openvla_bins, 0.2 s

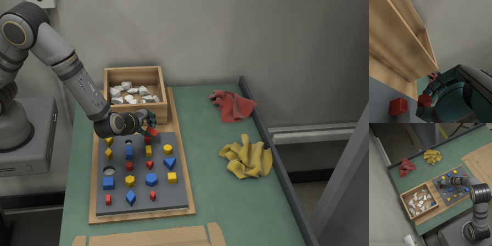R -114 20 1164, 32 55 77, 35 -83 44, 17, tips 12 25 104, 18 56 106, 3 54 105. Base. Camera 897, 5 -74 -67

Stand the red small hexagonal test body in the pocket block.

123 127 125 136 125 154 8 128 128 128 128 128 128 128 128 128 128 128 128
